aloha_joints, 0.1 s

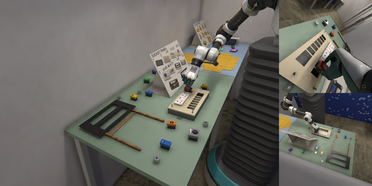R joints -32 40 120 20 -47 -2, 310 -366 74, 6 -24 -97, 93 37 -4, 10, tips 16 29 124, 16 63 126, 7 45 63, -11 43 56, -22 42 51. Torso joints 440. Base. Camera 1172 196 599, -56 -67 -48, -75 66 -4
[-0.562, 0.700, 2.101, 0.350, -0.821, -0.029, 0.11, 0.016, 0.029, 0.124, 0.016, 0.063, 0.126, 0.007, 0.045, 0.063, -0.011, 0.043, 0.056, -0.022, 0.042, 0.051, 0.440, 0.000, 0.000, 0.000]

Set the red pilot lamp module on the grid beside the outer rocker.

[-0.562, 0.692, 2.101, 0.346, -0.822, -0.035, 0.00, 0.018, 0.049, 0.117, 0.019, 0.042, 0.118, 0.006, 0.045, 0.063, -0.011, 0.043, 0.056, -0.022, 0.042, 0.051, 0.440, 0.000, 0.000, 0.000]
